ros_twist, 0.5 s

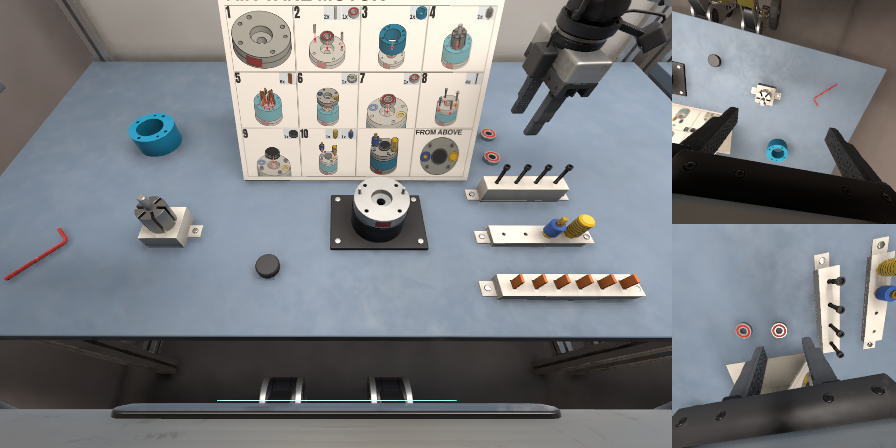R 531 -318 112, 0 0 -100, -100 -5 0, 45. L 324 332 303, 0 0 -100, 0 100 0, 110. Base. Head 0 57. Camera 110 0 436, 54 0 -84, 0 -100 0

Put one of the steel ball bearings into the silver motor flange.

right_twist: {linear: {x: 0.022, y: 0.013, z: -0.108}, angular: {x: 0.00, y: 0.00, z: -0.08}}
right_gripper: {position: 0.045}
left_twist: {linear: {x: 0.000, y: 0.000, z: 0.000}, angular: {x: 0.00, y: 0.00, z: 0.00}}
left_gripper: {position: 0.110}
cmd_vel: {linear: {x: 0.000, y: 0.000}, angular: {z: 0.000}}
head: {pan: 0.00, tilt: 0.00}
